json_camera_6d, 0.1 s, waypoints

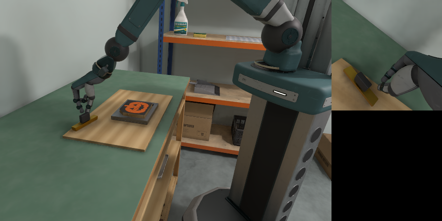R -280 -4 761, -6 96 28, -98 -10 15, 0, tips 15 37 125, 16 56 126, 6 44 74. Base. Camera 378, 5 -90 -42
{"arm": {"position": [-0.280, -0.004, 0.761], "rotation": [-0.175, 0.265, -0.948, -0.983, -0.104, 0.153], "gripper": 0.000, "thumb": [0.015, 0.037, 0.125], "index": [0.016, 0.056, 0.126], "middle": [0.006, 0.044, 0.074]}, "base": [0.000, 0.000, 0.000]}

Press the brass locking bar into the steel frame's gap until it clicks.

{"arm": {"position": [-0.280, 0.004, 0.764], "rotation": [-0.176, 0.270, -0.947, -0.983, -0.107, 0.152], "gripper": 0.000, "thumb": [0.015, 0.037, 0.125], "index": [0.016, 0.056, 0.126], "middle": [0.006, 0.044, 0.075]}, "base": [0.000, 0.000, 0.001]}
